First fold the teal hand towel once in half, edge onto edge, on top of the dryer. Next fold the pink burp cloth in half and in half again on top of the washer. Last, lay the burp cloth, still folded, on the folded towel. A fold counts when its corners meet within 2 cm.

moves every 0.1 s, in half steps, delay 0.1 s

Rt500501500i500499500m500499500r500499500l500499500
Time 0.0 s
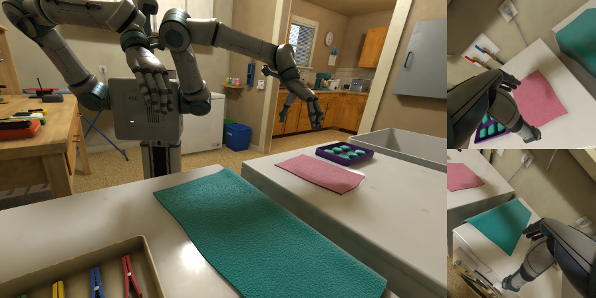C520 R460521377500600500567500426093t515490622i521603619m504605623r487605619l472602598e360469422 L564534407500600499433501574093t515510622i521397619m504395623r487394619l472398598e465472422

R517506479t500512500i500489503m500488500r500488500l500492504
R542516444
R559530421500502500500t500511500i500492502m500489500r500490499
R562540418t500511500i500491502m500489500r500490499l500495502
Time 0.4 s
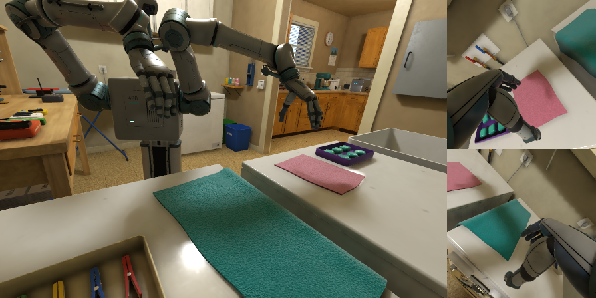C520 R466523370500600500567501426079t515500622i521594622m504595623r488594620l472595602e365470418 L564534408500600499433501574093t515510622i521397619m504395623r487394619l472398598e465472422

R557546422500502500500t500505500i500490501m500499500r500491500l501492503
R551548425500504500500t501518499i499483501m500497500
R548554430t500501500i500496500m500496500l500497501e568544466
R545562433500504498500t500499500i500501500m500495500l500499500e563548470
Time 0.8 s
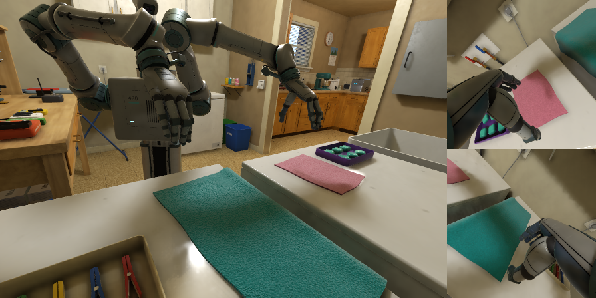C520 R477532355499600501566502425062t515510622i521583623m504590623r488586619l472588605e381478408 L564534407500600499433501574093t515510622i521397619m504395623r487394619l472398598e465472422

R541566440t500496500m500496500l500499500
R532566449498504499500t501511499i500494500m500497500
R529564458t500501500i500501500m500499500l500501500
R524560463498504499500l500497501
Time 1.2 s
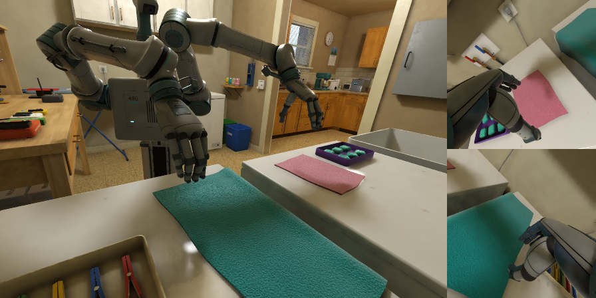C520 R487547341499600502564502423052t516515622i521580623m504584623r488585620l473586605e394490402 L564534407500600499433501574093t515510622i521397619m504395623r487394619l472398598e465472422

R516544475l500497501
R505520488l500499500
R500504498l500501500
Rl500501500
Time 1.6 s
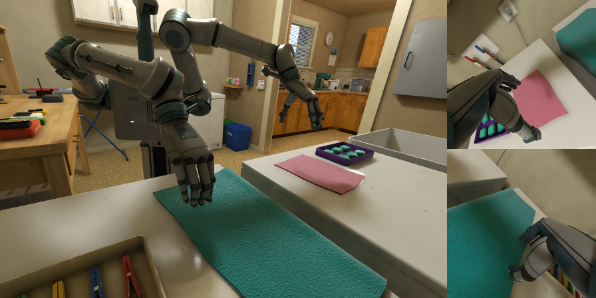C520 R489555337500600501563501422058t515511622i521584623m504584623r488585620l472584605e399497400 L564534407500600499433501574093t515510622i521397619m504395623r487394619l472398598e465472422

R500500500l500501500
R500508498
R500522500
R500532500500500502500
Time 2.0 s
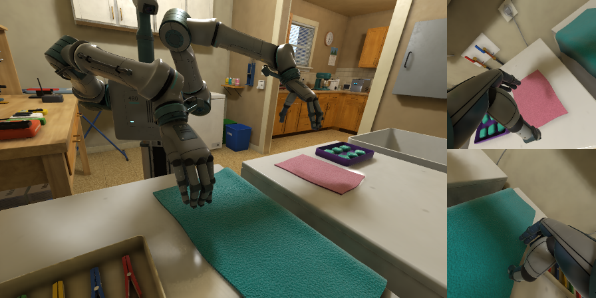C520 R489556337500600500563500422058t515511622i521584623m504584623r488585620l472586605e399497399 L564534407500600499433501574093t515510622i521397619m504395623r487394619l472398598e465472422

R500534500
R502534500
R500534502
R500526502
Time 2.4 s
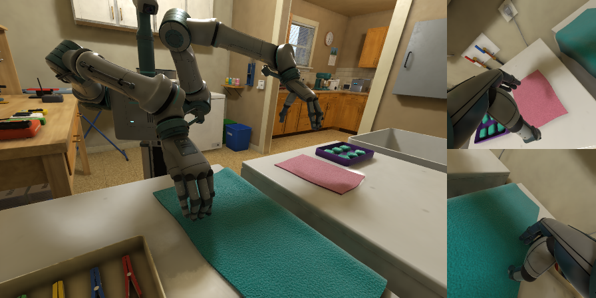C520 R490563337499600501563501422058t515511622i521584623m504584623r488585620l472586605e400500398 L564534407500600499433501574093t515510622i521397619m504395623r487394619l472398598e465472422

R500514500
hold
R500504500
R500504500
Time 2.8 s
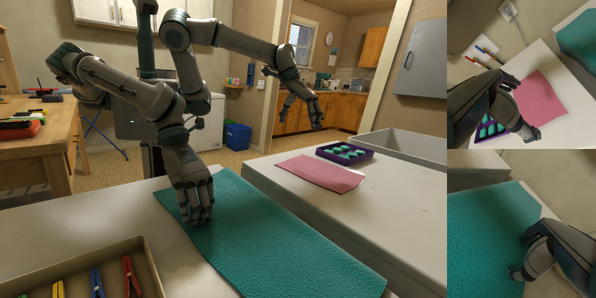C520 R490566337499600501563501422058t515511622i521584623m504584623r488585620l472586605e400501398 L564534407500600499433501574093t515510622i521397619m504395623r487394619l472398598e465472422

R500504500
R490504502
R479504507
R470504512
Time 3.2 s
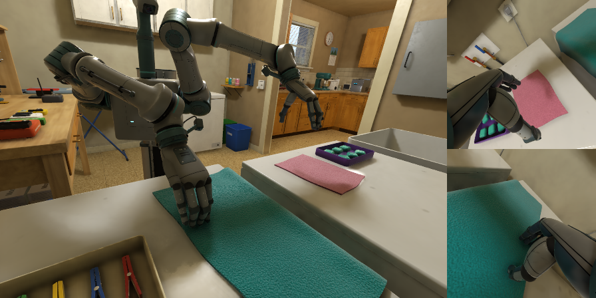C520 R488567337499600500563501422058t515511622i521584623m504585623r488585620l472586605e399501398 L564534407500600499433501574093t515510622i521397619m504395623r487394619l472398598e465472422

R467502515
R467502515
R466504513
R466504513
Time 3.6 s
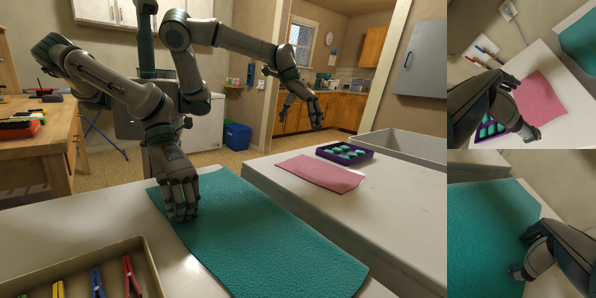C520 R481567340499600500563501422058t515512622i521584623m504585623r488585620l472586605e392496398 L564534407500600499433501574093t515510622i521397619m504395623r487394619l472398598e465472422

R464502513
R464502513
R465504515i500499500m500499500
R474504511t499498500
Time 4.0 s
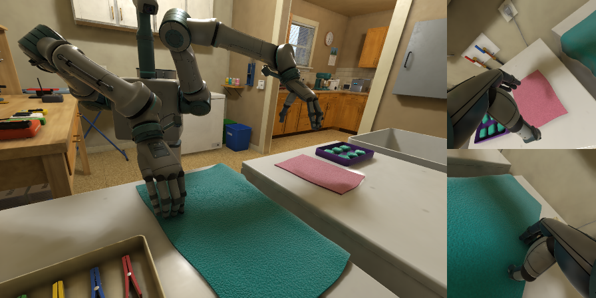C520 R475567343499600500563501422058t515512622i521584623m504585623r488585620l472586605e385492398 L564534407500600499433501574093t515510622i521397619m504395623r487394619l472398598e465472422

R487502505
hold
Rt499498499m500498499
hold
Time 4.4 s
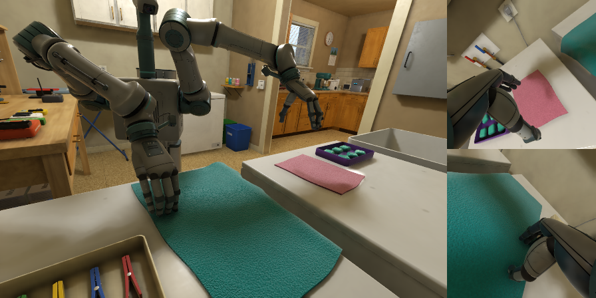C520 R472567344499600500563501422058t515511622i521584623m504584623r488585620l472586605e382490399 L564534407500600499433501574093t515510622i521397619m504395623r487394619l472398598e465472422

hold
Rt500504500i500499500m500499500r500495500l500495501
Rt501513499i500494500m500497500
R500500500t502523497i500489500m500494500
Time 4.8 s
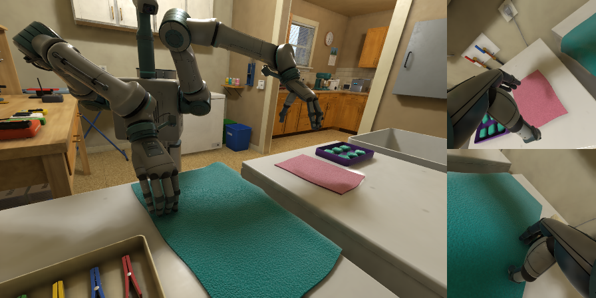C520 R471567344499600501563501422057t515512621i521583623m504583622r488582620l472583606e382490399 L564534407500600499433501574093t515510622i521397619m504395623r487394619l472398598e465472422

R501486498t502523496i500487500m500493500r500497500l500498501
R504468493t501510499i500493500r500497500l500498501
R516460480t499485503i500506500m500502501l500497501
R527464467t498477504i500512500m500507501r500506500l500506499
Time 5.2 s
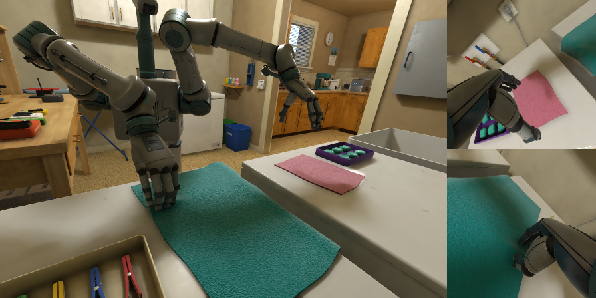C520 R472562343499600501563501422026t517533619i521572623m504576622r488578620l472580607e382490399 L564534407500600499433501574093t515510622i521397619m504395623r487394619l472398598e465472422

R532480463
R521492476
Ri500502500
hold
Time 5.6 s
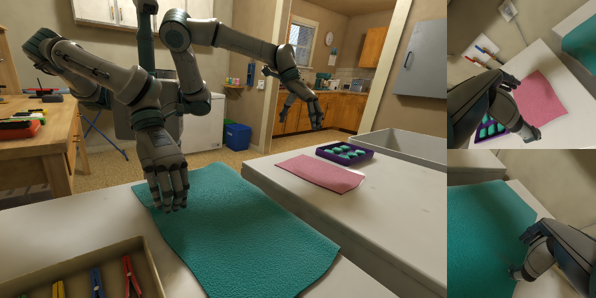C520 R477559337499600501563502422057t515512622i521583623m504583623r488584620l472585605e387494398 L564534407500600499433501574093t515510622i521397619m504395623r487394619l472398598e465472422

R498498500500500500500
R500500500
hold
R505504495
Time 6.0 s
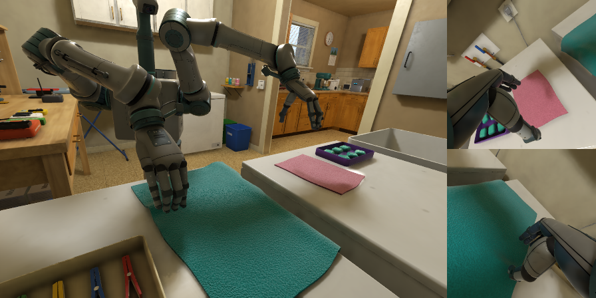C520 R477559337499600501563502422058t515511622i521584623m504584623r488584620l472586605e387494398 L564534407500600499433501574093t515510622i521397619m504395623r487394619l472398598e465472422

R512508483
R522516474500500498500
R522524474
R517530479
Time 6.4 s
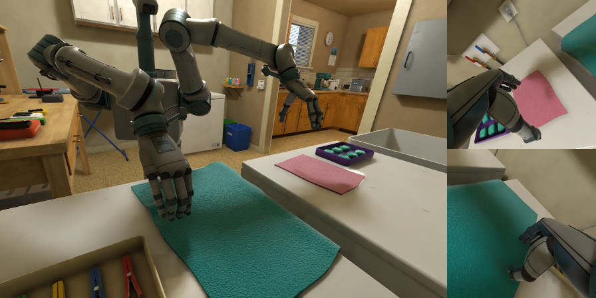C520 R481561333499600501563501422058t515511622i521584623m504584623r488584620l472586605e391497397 L564534407500600499433501574093t515510622i521397619m504395623r487394619l472398598e465472422

R511532485
R506530492
R501518496
R500510500
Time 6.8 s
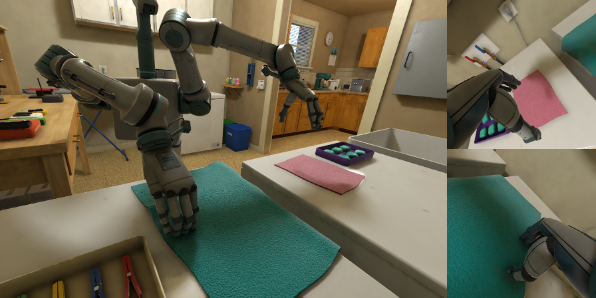C520 R483567331500600501563501422058t515510622i521584623m504583623r488584620l472586605e395503395 L564534407500600499433501574093t515510622i521397619m504395623r487394619l472398598e465472422

R500512500m500501500
R500510500m500501500
hold
Rt500501500m500502500
Rt500501499i500500499
hold
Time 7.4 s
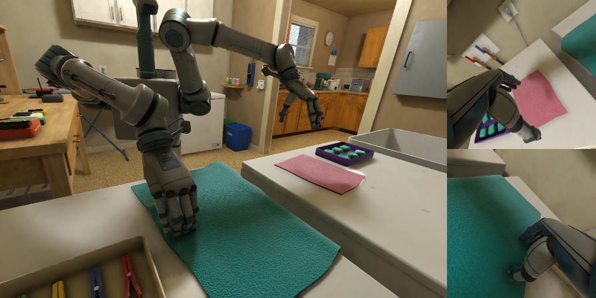C520 R483567331500600501563501422058t515510622i521584623m504584623r488584620l472586605e395503395 L564534408500600499433501574093t515510622i521397619m504395623r487394619l472398598e465472422

Rm499502500
hold
Rt500503500i500492500m500496500r500495500l500496501
hold
Rt500503501i500491501m500495501l500496501
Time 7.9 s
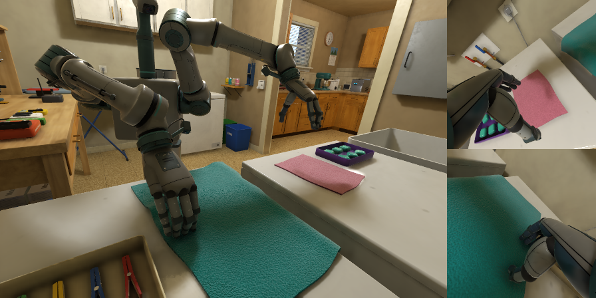C520 R483567331500600500563501422057t515511621i521584622m504583622r488584620l472585605e395503395 L564534408500600499433501574093t515510622i521397619m504395623r487394619l472398598e465472422

Rt500503501m500496501r500495500l500497501
R500508500i500495500m500495500r500495500
Rt500504500i500494500m500494500r500495500l500497501
Rt500505500i500493500m500494500r500495500l500496501
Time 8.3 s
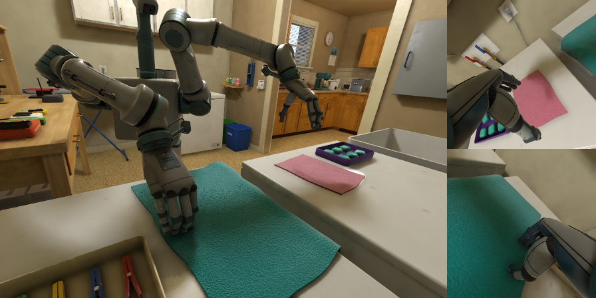C520 R483567331500600500563500422049t515513622i521576623m504578623r488577620l472581607e395503395 L564534408500600499433501574093t515510622i521397619m504395623r487394619l472398598e465472422

R498508500t500505500m500495500r500494500l500495501
Rt500505500i500493500m500495500r500494500l500495501
Rt500505500i500492500m500495500r500494500l500494500
R500508500t500506500i500491499m500495500r500494500l500495500
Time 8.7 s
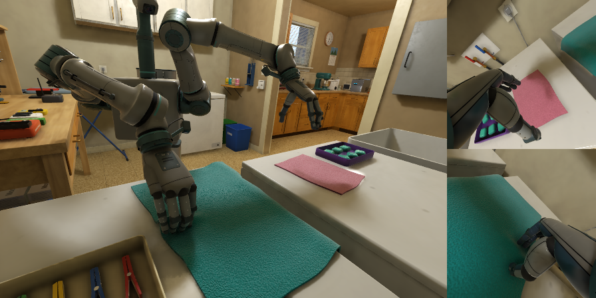C520 R483567331500600500563501422040t515516622i521570623m504572623r488570620l472575608e395503395 L564534407500600499433501574093t515510622i521397619m504395623r487394619l472398598e465472422

Rt500506500i500491499m500495500r500494500l500496500
Rt500507500i500493499m500495500r500494500l500493500
Rt500507499m500496500r500494500
Rt500508499i500495499m500496500r500494500l500495500
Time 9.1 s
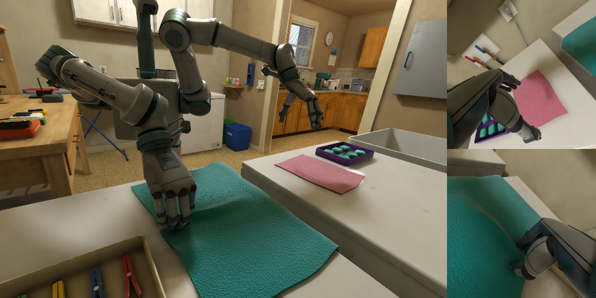C520 R483567331500600501563501422031t515519623i521562623m504566623r488564620l473570608e395503395 L564534407500600499433501574093t515510622i521397619m504395623r487394619l472398598e465472422

Rt500508500i500495499m500496501r500494500l500495500
Rt500506500i500495499m500496501r500494500
Rt500506500i500496499m500496500r500494500l500496500
Rt500508500i500496499m500495500r500494500l500495500
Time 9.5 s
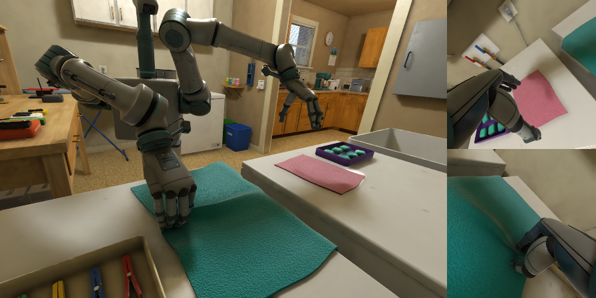C520 R483567331500600501563501422018t515525623i521556621m504560623r488555620l472562608e395503395 L564534407500600499433501574093t515510622i521397619m504395623r487394619l472398598e465472422

Ri500496499m500494500r500494500
Rt500503499i500496499l500495499
Ri500496498m500498499l500495499
Ri500496499
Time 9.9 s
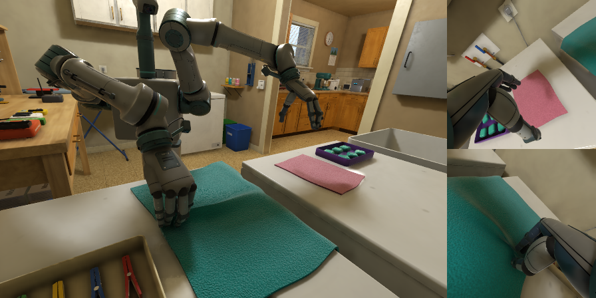C520 R483566331500600500563501422014t515526623i521553621m504557624r487549620l472557607e395503395 L564534408500600499433501574093t515510622i521397619m504395623r487394619l472398598e465472422

Rt501519495i500495498m500495498l500495499
Rt504534487i499488495m500490496
Rt506546477i498481491m501486494
R500508500t506543476i497480490m501486493
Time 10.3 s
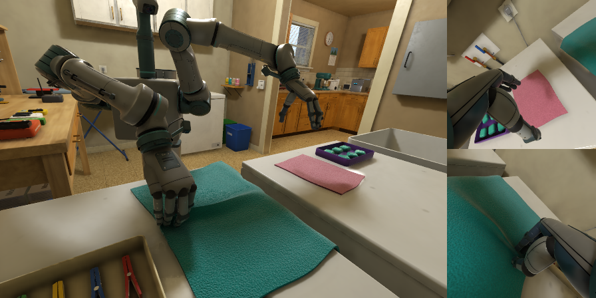C520 R483567331500600500563501422009t515530622i522552620m504556623r488548620l472551606e395503395 L564534408500600499433501574093t515510622i521397619m504395623r487394619l472398598e465472422

Ri497480490m501486494
Rt504540476i497479489m500485493
Rt505541476i497478489
Rm500485493
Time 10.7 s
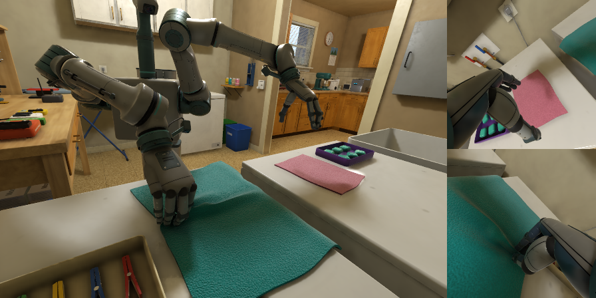C520 R483566331500600500563500422004t517534622i522552620m505554623r488548620l472550606e395503395 L564534408500600499433501574093t515510622i521397619m504395623r487394619l472398598e465472422

Ri497477488m498485493
R499510502t504542475m497485493
R493504506
R484496508
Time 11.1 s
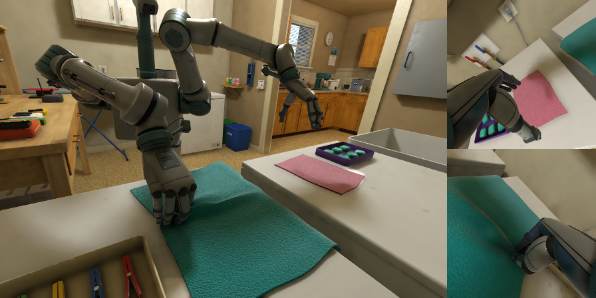C520 R483566331500600500563500422004t517534622i521552620m508554623r488548620l472550606e395503395 L564534408500600499433501574093t515510622i521397619m504395623r487394619l472398598e465472422

R473492507502502501500m500485493
R464492503
R463494499500504500500
R462496497m501485492
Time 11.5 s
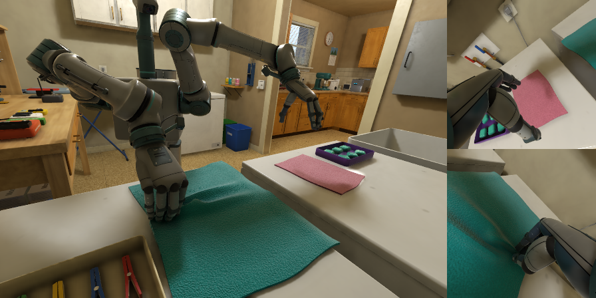C520 R479565332499600501562501422004t516534622i521552620m504553624r488548620l472550606e390499395 L564534407500600499433501574093t515510622i521397619m504395623r487394619l472398598e465472422

R463498499500504500500
R463500499
R475500498t506543475i497476488
hold
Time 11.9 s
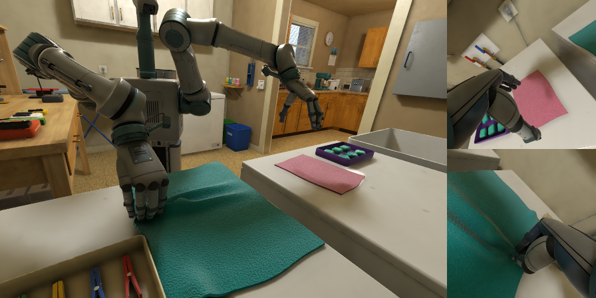C520 R469565332499600501560501420002t516534622i521552620m503550623r488548620l472550606e382496395 L564534407500600499433501574093t515510622i521397619m504395623r487394619l472398598e465472422

hold
Rt505543474m502489494
Rm502489495
hold
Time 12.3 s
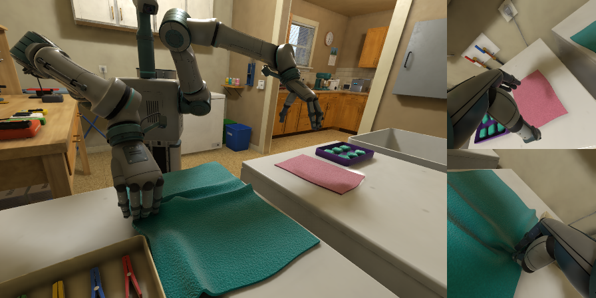C520 R468565331499600501560501420000t517535622i522552620m503548622r488548620l472550606e382496395 L564534407500600499433501574093t515510622i521397619m504395623r487394619l472398598e465472422

hold
Rm501488493
hold
L504502499501502498500
L510506500504504493500e502498501
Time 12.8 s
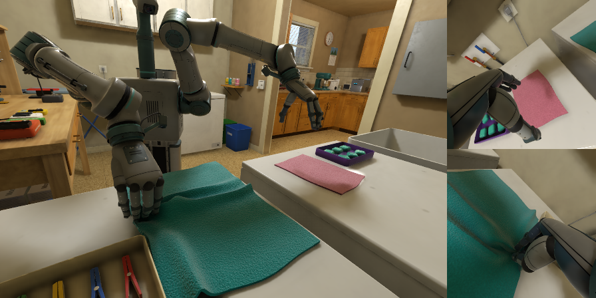C520 R468565331499600501560501420000t517535623i522552620m504548623r488548620l472550606e382496395 L564534407500600499433501574093t515510622i521397619m504395623r487394619l472398598e465472422

L518510500507504488500e505498503
L524512498509506485500e505496503
L528514497512508481500e507496502
L532514498513508478500e507496504
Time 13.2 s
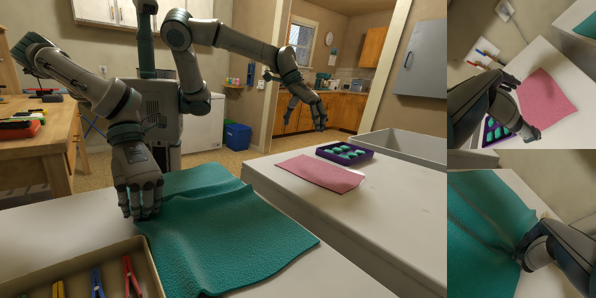C520 R468565331499600501560501420000t517535623i522552620m504548623r488548620l472550606e382496395 L569536407510599505436502577093t515510622i521397619m504395623r487394619l472398598e467472422

L536516497515508476500e509494504
L538516495517508471500e509494504
L542514496521510468500e510492506
L542512496523508467500e512494507
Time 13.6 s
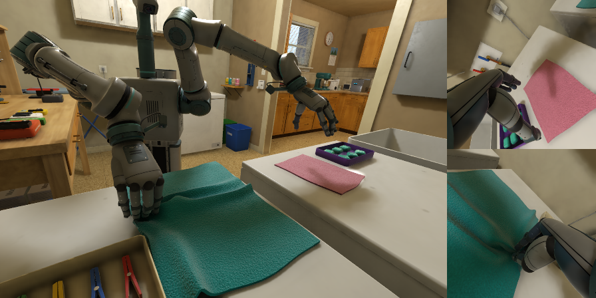C520 R468564331499600501560501420000t517535623i522552620m504548623r488548620l472550606e382496395 L577539407526595514441505580093t515510622i521397619m504395623r487394619l472398598e469471423

L542510496525506467500e515494509
L540508496528506464500e515492509
L536504497531506466500e515492509
L532502498533502467500e517492510
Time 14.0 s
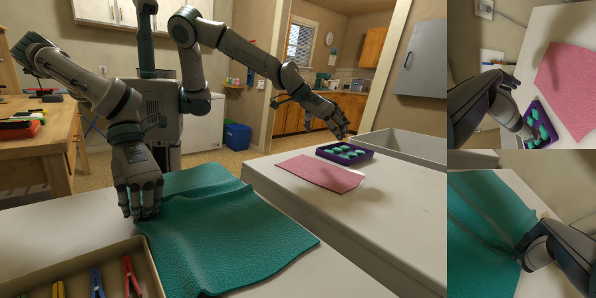C520 R468565331499600501560501420000t517535623i522552620m504548623r488548620l472550606e382496395 L588541406552580531446502584093t515510622i521397619m504395623r487394619l472398598e472469424

L527498500535500467500e517492512
L519494501535498468500e516490513
L511490503538496472500e518490514
L501488506541494473500e518490514
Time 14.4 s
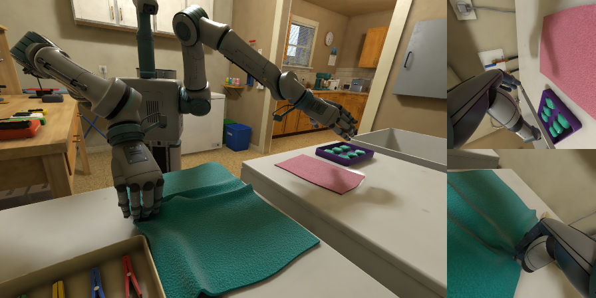C520 R468565331499600501560501420000t517535623i522552620m504548623r488548620l472550606e382496395 L593539407567555549445493583093t515510622i521397619m504395623r487394619l472398598e476468426

L493486506540492478500e517494512
L485484500538490480500e517494512
L474484488533488485500e519494512
L464486472522486490500e522494513
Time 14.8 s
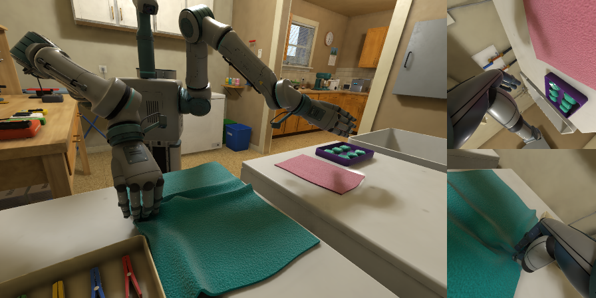C520 R468565331499600501560501420000t517535623i522552620m504548623r488548620l472550606e382496395 L592536409570531564439480577093t515510622i521397619m504395623r487394619l472398598e480466429

L448492447506486499500e526494514
L429498415481486507500e529492517
L413500390459486517500e530494519
L401498378442486525500e530496519
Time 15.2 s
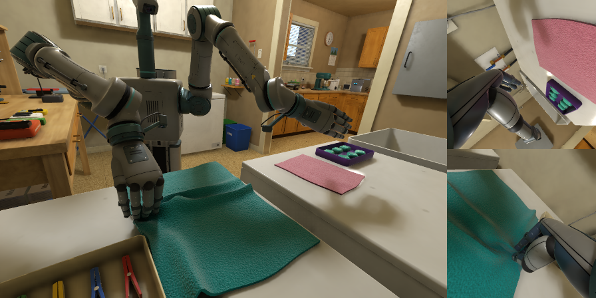C520 R468565331499600501560501420000t517535623i522552620m504548623r488548620l472550606e382496395 L580534397564528572431478569093t515510622i521397619m504395623r487394619l472398598e485464433

L398492379435486529500e527496518
L397484386436486533500e525496516
L401474399441486535500e522498515
L405466410447486534500e520498516
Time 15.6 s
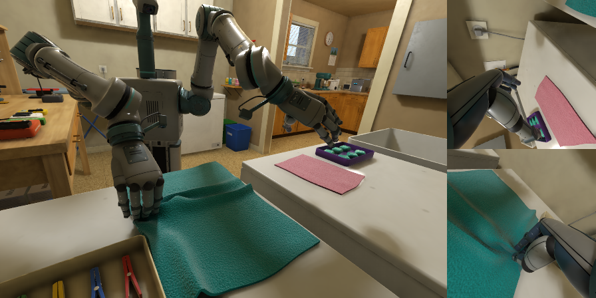C520 R468565331499600501560501420000t517535623i522552620m504548623r488548620l472550606e382496395 L555533368544573553426496568093t515510622i521397619m504395623r487394619l472398598e490463437

L416464426454488532500e517498512
L428466444464492528500e513498511
L442468459471494524500e511498510
L460476473480496517500e510500508
